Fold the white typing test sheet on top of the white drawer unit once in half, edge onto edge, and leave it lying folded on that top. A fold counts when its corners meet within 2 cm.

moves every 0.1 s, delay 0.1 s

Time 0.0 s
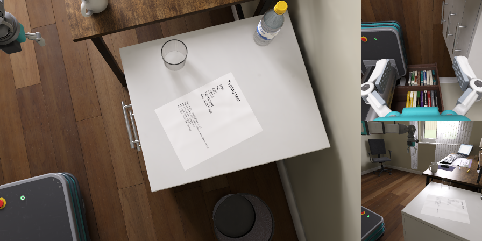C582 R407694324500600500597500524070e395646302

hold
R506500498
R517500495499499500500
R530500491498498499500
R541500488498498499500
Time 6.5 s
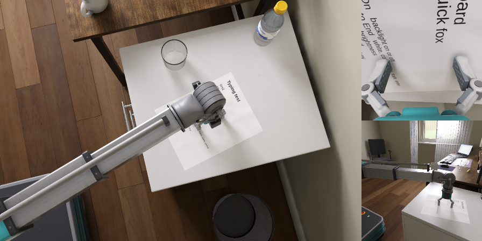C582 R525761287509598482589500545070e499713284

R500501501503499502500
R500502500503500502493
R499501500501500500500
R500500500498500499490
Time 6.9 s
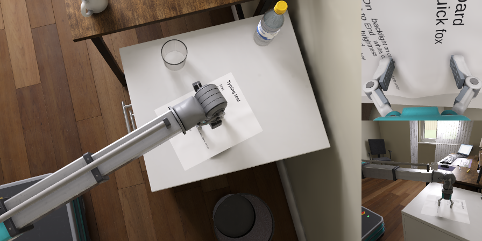C582 R525761287507599485589500545064e499713282

hold
R500500501498500499490
R501500501497500498495
R501501501497500498495
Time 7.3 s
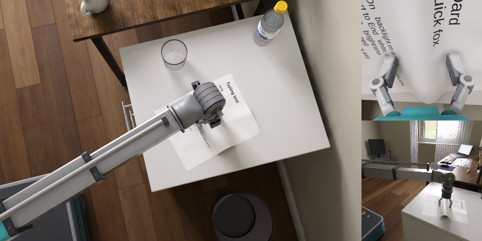C582 R524760287509598482589500545056e499713283

R501500501497500498500
hold
R501500501498500499493
R501500501498500498500
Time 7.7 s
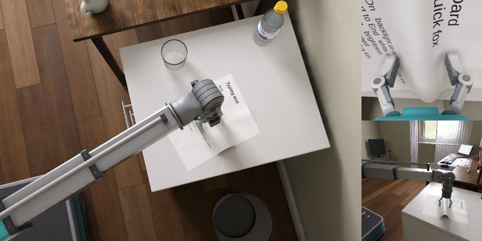C582 R524760287511597479589500545054e498713285

R501500501498500498493
R501501501498500499500
R501501501498500499495
hold
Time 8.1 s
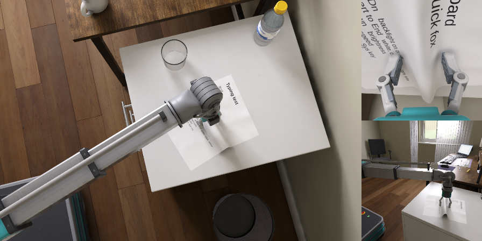C582 R524759287512596475589500546047e497713287

R501501501499500499493
R501501501499500499500
R501501501499500499493
R502501501499500499500
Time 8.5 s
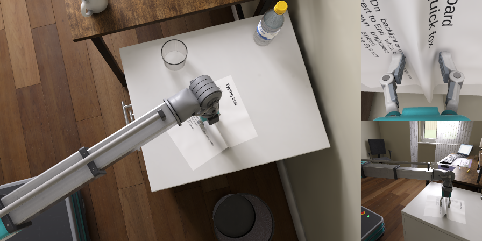C582 R524759287513596474589500546040e496713288

hold
R502501501499500499490
R502501501499500499490
R501501500499500499490
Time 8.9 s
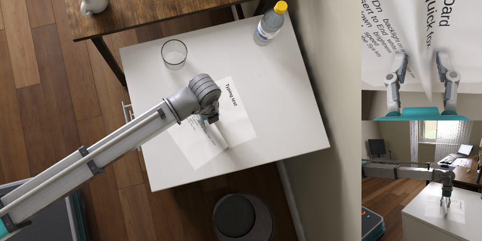C582 R524759288514595472589500546032e496713289

R501500500498500499500
R502499501496500498500
R502497501494500496500
R500496501494500496500
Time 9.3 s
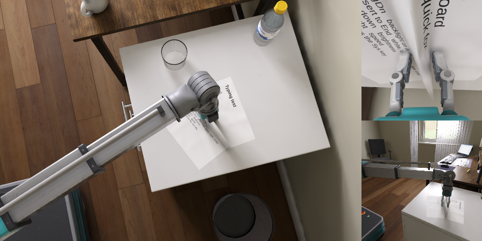C582 R524758288516593468589500546025e495713290

R499496501496500498500
R500498500498500499503
hold
hold
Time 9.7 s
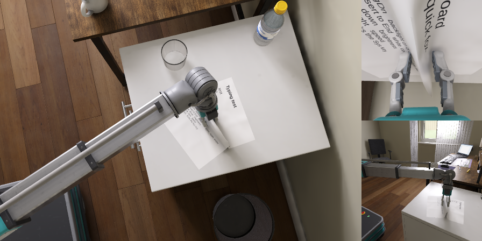C582 R524757288519591463589500546026e494713293

hold
hold
R500498500
R500491500e500492500
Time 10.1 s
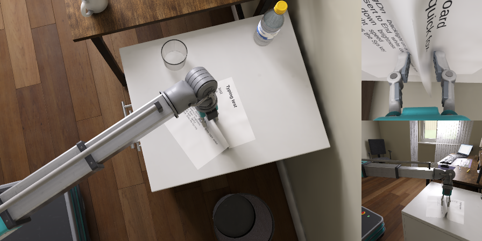C582 R524757288519591463589500546028e494713293

R500483500e500483500
R500477500e500479501
R500476500e500478501
R500479500e500479499
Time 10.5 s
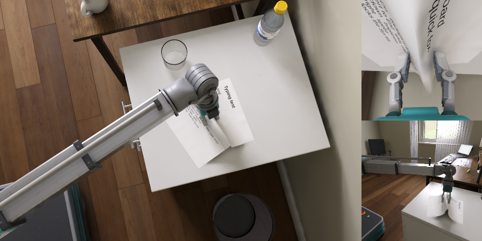C582 R524749288519591463589500546028e494706293

R500486500e500486499
hold
hold
hold
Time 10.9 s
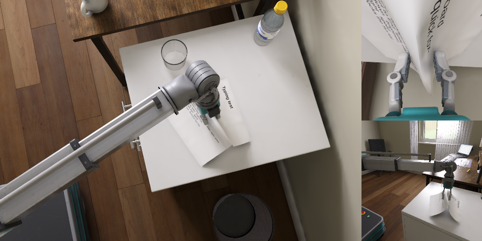C582 R524744288519591463589500546028e494700293

hold
R500500500501500499490
R500500500501500499490
R500499500501500499490
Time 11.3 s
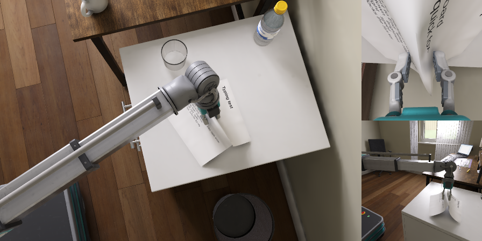C582 R524745288520591464589499546024e494700293

R500499500501500498490
R500500500502500496492
R500500500502500495493
R500499500503500493500
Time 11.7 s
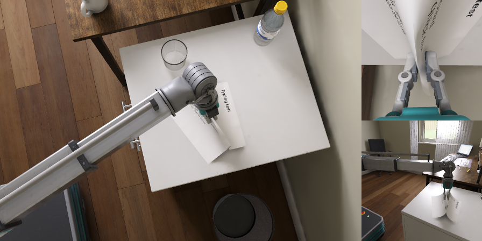C582 R524745288524591465589494545006e492700292

R500498501505500491495
R501496501507500488500
R501494500508500485500
R501491500508500484500
